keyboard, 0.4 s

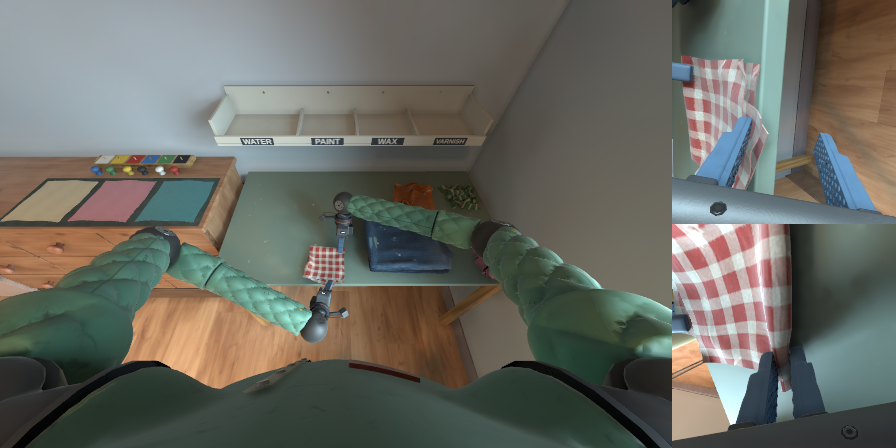R 18 830 506, -7 88 -47, -1 47 88, 12. L -28 873 339, 20 57 80, -14 82 -55, 55. Base. Head 0 52. Camera 1620, 0 79 61, 100 0 0

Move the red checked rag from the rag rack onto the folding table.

R> x5 L> d1 r4 s2 i3 l1 x21
